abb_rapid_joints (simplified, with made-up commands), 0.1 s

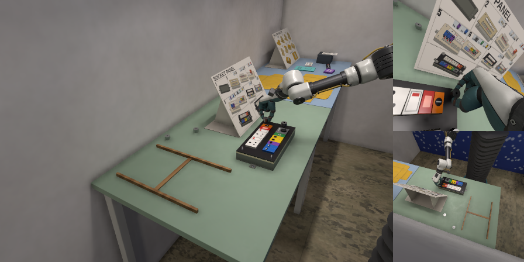R joints -12 54 70 23 -43 62, 316 -691 69, 0 0 -100, 53 -85 0, 10, tips 14 29 125, 17 63 125, 7 45 69, -10 42 62, -21 41 56. Torso joints 454. Base. Camera 667 354 599, -2 -87 -48, -100 5 -4
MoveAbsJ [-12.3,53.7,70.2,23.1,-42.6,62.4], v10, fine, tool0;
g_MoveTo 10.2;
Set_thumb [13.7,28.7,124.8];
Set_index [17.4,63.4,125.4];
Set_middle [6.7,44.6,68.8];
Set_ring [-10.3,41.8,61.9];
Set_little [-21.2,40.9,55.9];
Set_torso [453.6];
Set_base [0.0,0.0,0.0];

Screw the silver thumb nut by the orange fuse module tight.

MoveAbsJ [-12.3,53.7,70.2,23.1,-42.7,62.4], v10, fine, tool0;
g_MoveTo 0.0;
Set_thumb [17.7,29.8,123.8];
Set_index [15.4,62.4,124.3];
Set_middle [6.7,44.6,68.9];
Set_ring [-10.3,41.7,61.1];
Set_little [-20.9,40.9,56.0];
